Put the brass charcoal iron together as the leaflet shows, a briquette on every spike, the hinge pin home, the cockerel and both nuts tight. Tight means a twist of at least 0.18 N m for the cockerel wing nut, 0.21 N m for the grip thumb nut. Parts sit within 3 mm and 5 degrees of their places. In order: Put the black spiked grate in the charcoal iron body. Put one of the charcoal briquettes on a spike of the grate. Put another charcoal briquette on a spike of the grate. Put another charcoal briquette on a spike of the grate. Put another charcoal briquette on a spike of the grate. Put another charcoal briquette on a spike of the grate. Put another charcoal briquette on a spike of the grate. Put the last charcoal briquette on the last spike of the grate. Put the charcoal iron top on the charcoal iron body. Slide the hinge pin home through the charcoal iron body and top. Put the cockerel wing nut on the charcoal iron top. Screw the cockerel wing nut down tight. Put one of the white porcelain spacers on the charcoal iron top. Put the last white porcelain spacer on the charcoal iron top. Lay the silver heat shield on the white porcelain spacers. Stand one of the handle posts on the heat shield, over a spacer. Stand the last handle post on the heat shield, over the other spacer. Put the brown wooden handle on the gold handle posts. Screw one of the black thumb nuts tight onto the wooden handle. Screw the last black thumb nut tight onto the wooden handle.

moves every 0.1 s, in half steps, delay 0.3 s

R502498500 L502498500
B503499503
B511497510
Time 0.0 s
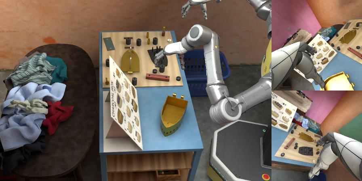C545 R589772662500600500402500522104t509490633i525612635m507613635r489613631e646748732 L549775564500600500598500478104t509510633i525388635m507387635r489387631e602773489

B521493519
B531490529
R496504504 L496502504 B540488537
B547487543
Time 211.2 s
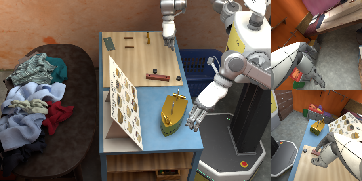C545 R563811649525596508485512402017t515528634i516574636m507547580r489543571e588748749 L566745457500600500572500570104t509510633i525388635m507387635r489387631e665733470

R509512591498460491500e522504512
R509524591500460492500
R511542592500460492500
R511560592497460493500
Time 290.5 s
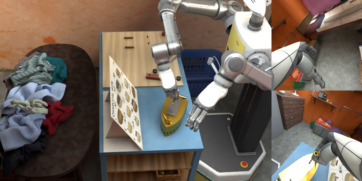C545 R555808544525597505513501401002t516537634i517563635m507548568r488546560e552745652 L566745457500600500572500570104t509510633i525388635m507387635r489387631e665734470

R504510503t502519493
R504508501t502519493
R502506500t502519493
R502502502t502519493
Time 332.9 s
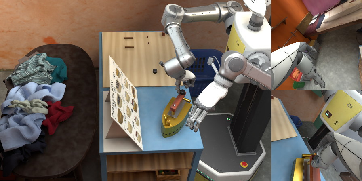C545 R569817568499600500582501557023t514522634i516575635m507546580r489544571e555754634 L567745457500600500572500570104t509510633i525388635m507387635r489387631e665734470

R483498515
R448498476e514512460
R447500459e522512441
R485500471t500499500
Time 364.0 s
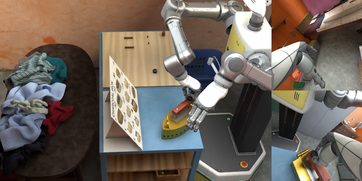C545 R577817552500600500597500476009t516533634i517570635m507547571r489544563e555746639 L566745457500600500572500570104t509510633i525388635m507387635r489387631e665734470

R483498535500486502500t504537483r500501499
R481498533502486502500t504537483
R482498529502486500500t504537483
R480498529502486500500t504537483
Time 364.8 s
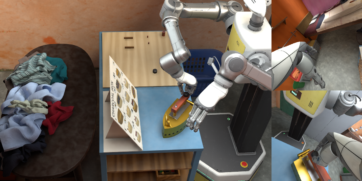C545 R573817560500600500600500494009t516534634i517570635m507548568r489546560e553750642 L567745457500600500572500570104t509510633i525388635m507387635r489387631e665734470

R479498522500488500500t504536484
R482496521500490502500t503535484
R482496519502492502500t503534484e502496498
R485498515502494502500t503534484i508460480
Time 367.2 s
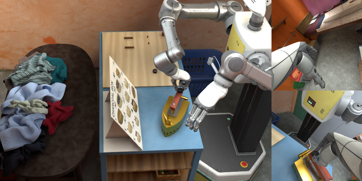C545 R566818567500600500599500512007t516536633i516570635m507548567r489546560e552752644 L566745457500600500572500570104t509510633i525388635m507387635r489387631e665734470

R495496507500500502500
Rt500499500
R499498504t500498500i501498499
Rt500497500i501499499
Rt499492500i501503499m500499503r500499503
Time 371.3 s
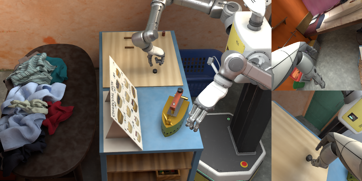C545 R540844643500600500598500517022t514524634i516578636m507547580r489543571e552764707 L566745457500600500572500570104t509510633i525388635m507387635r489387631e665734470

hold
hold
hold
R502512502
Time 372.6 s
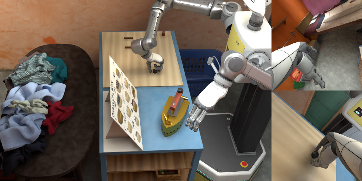C545 R539855643500600500598500517022t514524634i516578636m507547580r489543571e551772705 L566745457500600500572500570104t509510633i525388635m507387635r489387631e665733470

hold
R500498502
hold
R502498502
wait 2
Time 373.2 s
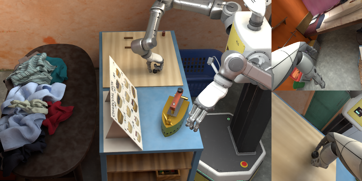C545 R539855643500600500598500517022t514524634i517578635m507547580r489543571e551772705 L566745457500600500572500570104t509510633i525388635m507387635r489387631e665733470

Re500510500
Re503526507
Re504540509
Rt501503500i500498500
Rt501505500i500497500
Rt501505500i500497500
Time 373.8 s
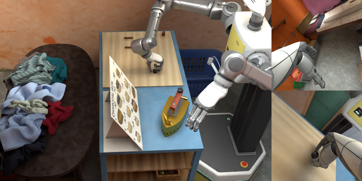C545 R539855643500600500598500517022t514524634i517578635m507547580r489543571e552774706 L566745457500600500572500570104t509510633i525388635m507387635r489387631e665734470

Rt501504500i500497500
Rt501504500i500497500
Rt501504500i500497500
Rt500504500i499497500
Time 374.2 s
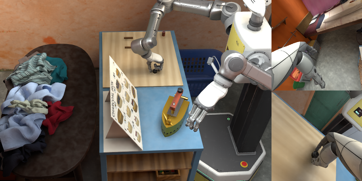C545 R539855643500600500598500517017t515528634i517575635m507547580r489543571e552777707 L566745457500600500572500570104t509510633i525388635m507387635r489387631e665734470

Rt500502499
Rt501510497i501489497m500500498r500501498
Rt501519494i503481494m500500496r500500497
Rt502521493i504479493r500500497
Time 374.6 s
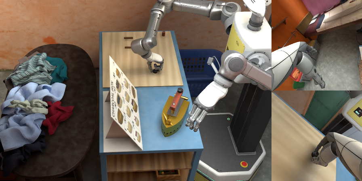C545 R539855643500600500598500517012t515532634i517574635m507547580r489543571e552777707 L566745457500600500572500570104t509510633i525388635m507387635r489387631e665734470

Rt502522493m500500497r500500497
Rt501518494i502482495m500500497r500500497
Rt500511497i500488497m500500497r500500497
Rt500508498i500492498m500500497r500500497
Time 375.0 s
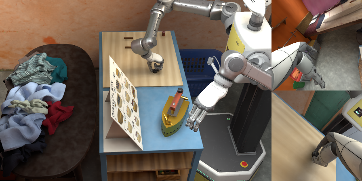C545 R539855643500600500598500517010t516533634i517571635m507547577r489543568e552777707 L566745457500600500572500570104t509510633i525388635m507387635r489387631e665734470

Rt500508498i501491498m500500497r500501497
R502496502t500508498m500500497r500501497
R502492502t500509498m500500497
R502482502t500509498m500501497r500501498
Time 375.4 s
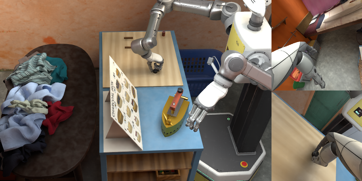C545 R539855643500600500598500517010t516533634i517572635m507547573r489544565e552777707 L566745457500600500572500570104t509510633i525388635m507387635r489387631e665734470

R502470500t500509498
R503458496t500509498r500501499e497470495
R504446489t500509498r500501499e498466491
R507436475500498500500t500509498e495464483
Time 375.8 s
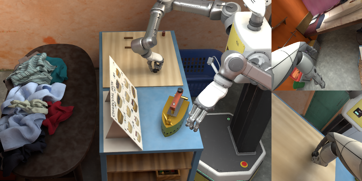C545 R539853643500600500598500517011t516533634i517572635m507548569r489545561e552776708 L566745457500600500572500570104t509510633i525388635m507387635r489387631e665734470

R510432461t500509498 Le494502497
R511430445500498500500t500509497
R511428431500496500500t500509497
R515430421t500510497i501490497
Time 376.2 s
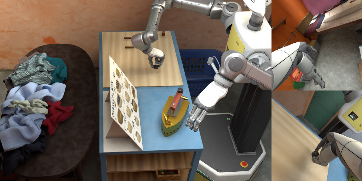C545 R540843640500600500598500518011t516533634i517572635m507548568r489546560e552769706 L566745457500600500572500570104t509510633i525388635m507387635r489387631e665734470

R516428418500496498500t500509498i501491498
R518430418500496498500t500511497i501489497e490466425
R518434418498496500500t500514496i502487496e493464421
R516442418498496500500t500512497i502488497e495472420
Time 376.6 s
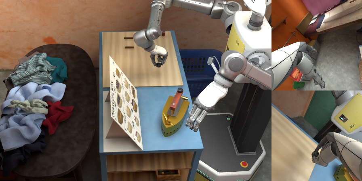C545 R542828626500600500598500520011t516533634i517572635m507548568r489546560e549762696 L566745457500600500572500570104t509510633i525388635m507387635r489387631e665733470

R516454418500496500500t499510497i501491498e498482416
R518468418500494500500t500511497i501489498e500490414
R516480418t500514496i501487496e504492415
R516488418498496502500t500515495i502484495
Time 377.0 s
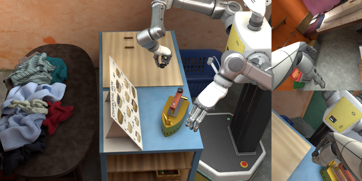C545 R545815609500600500597500523011t516533634i517571635m507548568r489546560e547755680 L566745457500600500572500570104t509510633i525388635m507387635r489387631e665734470

R518496418498496502500t501518494i503482494
R518498418498496502500t501520493i503481494
R516500420500496502500t501521493i503480494e520506410
R516498418498496502500t501521493i503480493e525502405
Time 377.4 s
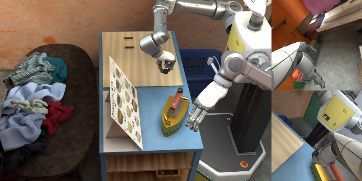C545 R548810591501600500597499526010t516533634i516571635m507548568r489546560e548753662 L566745457500600500572500570104t509510633i525388635m507387635r489387631e665734470

R518498416498496500500t501520493e531506402
R516498418498496502500t501520493e536510401
R516500418498496502500t501521493e544510399
R515500421498496502500t500521493e550516400
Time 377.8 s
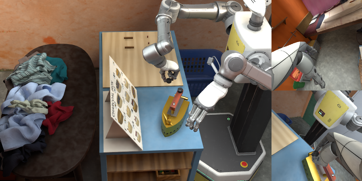C545 R551810573501600500596499529010t516534634i517571635m507548568r489546560e552754644 L566745457500600500572500570104t509510633i525388635m507387635r489387631e665734470

R514498427500496502500t500521493e560520402
R514500440500496502500t500521493e563516408
R511504453t500521493
R508510469497498504500t500521493
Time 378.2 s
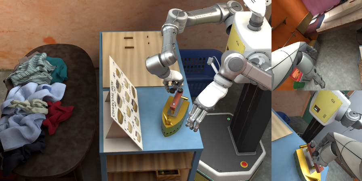C545 R554810555501600500595499532010t516534634i517571635m507548568r489546560e561756623 L566745457500600500572500570104t509510633i525388635m507387635r489387631e665734470

R505514485t500521493
R503514496t500518494i502483495
Rt499511497i501489497
Rt499508498i501492498
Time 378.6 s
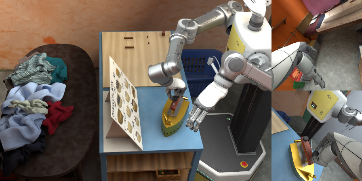C545 R556811544501600500594499534010t516534634i517571635m507548568r489546560e571758608 L567745457500600500572500570104t509510633i525388635m507387635r489387631e665734470

Rt499508498
Rt499509498i501492498
Rt499509497
Rt499509497
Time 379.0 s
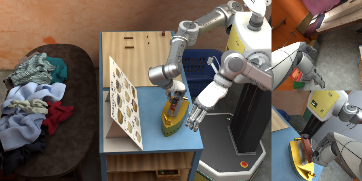C545 R556813543500600500594500534010t516533634i517571635m507548568r489546560e572760607 L566745457500600500572500570104t509510633i525388635m507387635r489387631e665734470

R505498507t499509497
Rt499509498
Rt499509498
Rt499509498
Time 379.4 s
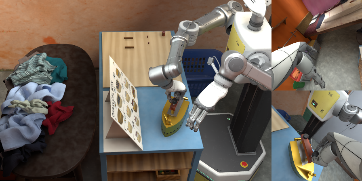C545 R556813543500600500594500534011t516533634i517571635m507548568r489546560e572760607 L566745457500600500572500570104t509510633i525388635m507387635r489387631e665734470

Rt499509498
R505498505t499509498
R503500505t499509497
R503504505t499509497
R503506505t499509497
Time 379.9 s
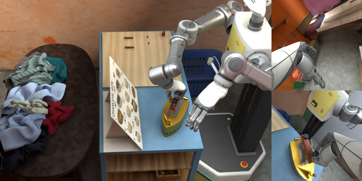C545 R556813543500600500594500534011t516533634i517571635m507548568r489546560e572760608 L566745457500600500572500570104t509510633i525388635m507387635r489387631e665734470

R503508505t499509498e511500484
R503508505500500500500t499509498e515500485 Le498498500
R504508503t499509498
R503508505t499509498
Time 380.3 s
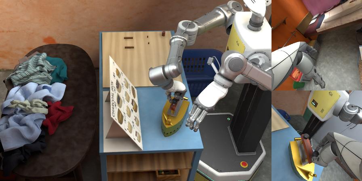C545 R557814543500600500594500534011t516533634i517571635m507548568r489546560e571760608 L566745457500600500572500570104t509510633i525388635m507387635r489387631e665734470

R503508505t500508498
R503504505t500508498
Rt501510497i501491498
Rt501513496i501488497
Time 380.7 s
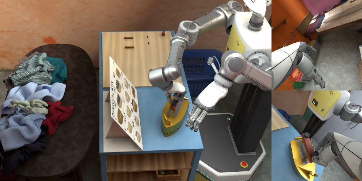C545 R556816543500600500594500534008t516534634i517569634m507548568r489546560e572760607 L566745457500600500572500570104t509510633i525388635m507387635r489387631e665733470

Rt501515495i501485496
R503498505t502517495i502483495
Rt501517495
Rt501517495
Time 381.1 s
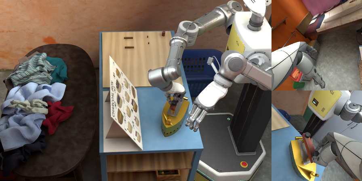C545 R556817543500600500594500534009t516534634i517570635m507548568r489546560e572761607 L566745457500600500572500570104t509510633i525388635m507387635r489387631e665733470

Rt501517495
R503498505t501517495
Rt501517494
Rt501517494
Rt501517494
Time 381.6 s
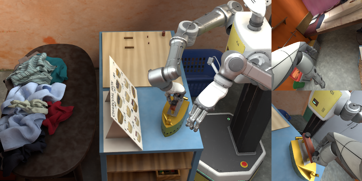C545 R556817544500600500594500534008t516535634i517570635m507548568r489546560e572761608 L566745457500600500572500570104t509510633i525388635m507387635r489387631e665733470

Rt501517495
R506498503500512500500t501509497i501491497
R506498501500540500500t500501500i500499500
R508498502500562500500t500500499i500501500
R506498503498572500500t500500499e444488579
R507500495498562500500t500500499i500501500
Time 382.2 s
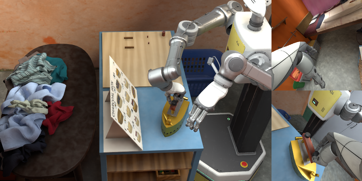C545 R556817544500600500595500531009t516534634i517570635m507548568r489546560e571761609 L566745457500600500572500570104t509510633i525388635m507387635r489387631e665733470

R510500478498540498500i500501500
R519502467498520498500t500497500i500504500
R530500471t499494500i499506500m500499505r500498505
R527500489t499494500i499504500m500498508e507498487
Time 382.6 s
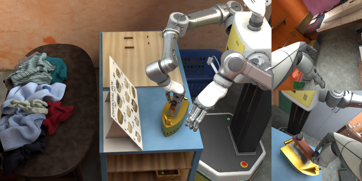C545 R557817543499600500599501486012t516532633i517572635m507548568r489546560e560758623 L566745458500600500572500570104t509510633i525388635m507387635r489387631e665733470

R509498514t499495500m500498508r500499506e495494503
R498498532m500500506r500499506
R501498539t500501500m500501504r500499506
R511498537500500500500t501504500m500500502
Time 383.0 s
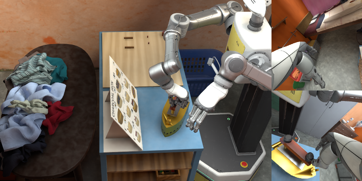C545 R561817537500600500597500478022t514523634i517577635m507547573r489544564e562758621 L567745457500600500572500570104t509510633i525388635m507387635r489387631e665733470

R522498531t501507500m500500502
R503498527t502509500
R454498526t502511500e498508502
R432498515
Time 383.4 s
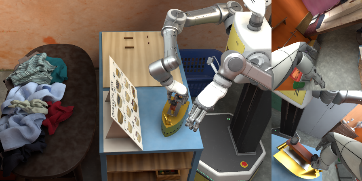C545 R561818544500600500597500478029t513516634i517577635m507547579r489543571e558757628 L566745458500600500572500570104t509510633i525388635m507387635r489387631e665733470

R462498497t500501500
R496498479t500498500
R502498468i499499500
R493498464i498498500
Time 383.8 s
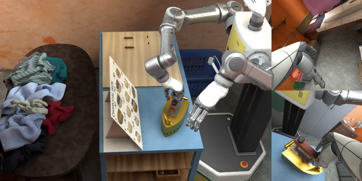C545 R554817548500600500597500478020t515526634i517577635m507547580r489543571e556757631 L567744457500600500572500570104t509510633i525388635m507387635r489387631e665733470

R481500470i498494500
R500500478i499493500
R551498481i500492499e507488493
R573496490i501496499
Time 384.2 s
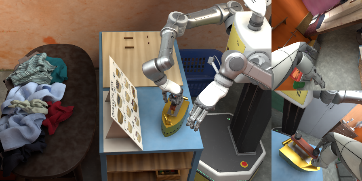C545 R553817542501600500598499478024t514524634i516583636m507547580r489543571e560759623 L567744458500600500572500570104t509510633i525388635m507387635r489387631e665733470

R545496511i501500500
R511496527i500502500
R503500537
R510498541t501506499i500501500
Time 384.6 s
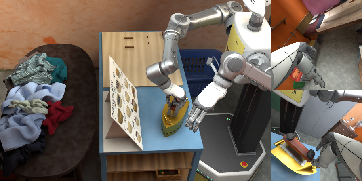C545 R559818538500600501598500478021t514524634i516575635m507547580r489543571e562758621 L566745457500600500572500570104t509510633i525388635m507387635r489387631e665734470

R524498535t501508499
R507496528t502509499
R457498524t502510499e498506498
R432498513t502508499
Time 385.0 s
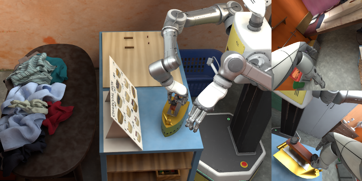C545 R561818543500600500598500478028t513518635i516577635m507547580r489543571e558757628 L566745457500600500572500570104t509510633i525388635m507387635r489387631e665734470

R462500497t500499500
R496500479
R504498468t499496501
R493498464i498497500
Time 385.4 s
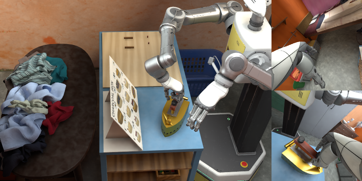C545 R554817548500600500597500478018t515527634i516578635m507547580r489543571e556757631 L567744457500600500572500570104t509510633i525388635m507387635r489387631e665733470

R481500470t500499500i499494499
R500500478i499493499
R551498481i500492499e507490495
R573496492i500496500e494484511
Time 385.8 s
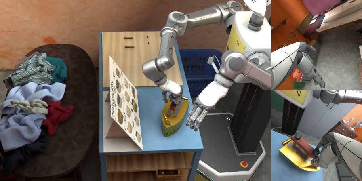C545 R553817542501600500598499478025t514524634i516583636m507547580r489543571e561759623 L567744458500600500572500570104t509510633i525388635m507387635r489387631e665733470

R544496513i501500500e488490520
R511498527i500502500e485498526
R503500537i500502500e481498535
R511498539t501506499
